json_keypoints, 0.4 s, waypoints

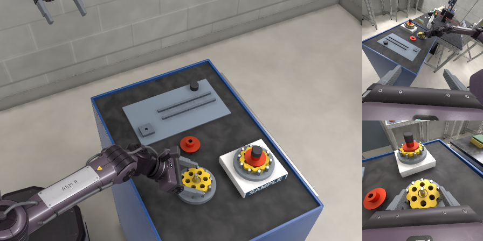R 633 -391 42, 77 -16 -62, -20 -98 0, 83. L 410 161 269, 24 -81 -54, -87 -43 26, 110. Base. Camera 375 -960 1055, 22 60 -77, 94 -34 1
{"right": {"points": [540.2, -372.1, 115.8, 643.2, -340.7, 42.0, 622.3, -441.3, 41.7]}, "left": {"points": [381.1, 258.2, 333.9, 353.7, 133.4, 286.0, 466.3, 189.1, 252.7]}, "base": [0.0, 0.0, 0.000]}

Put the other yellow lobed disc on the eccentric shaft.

{"right": {"points": [540.5, -372.4, 116.0, 644.8, -335.0, 42.4, 621.6, -447.4, 41.9]}, "left": {"points": [381.2, 258.2, 333.8, 353.9, 133.4, 285.9, 466.6, 189.1, 252.7]}, "base": [0.1, 0.0, 0.000]}
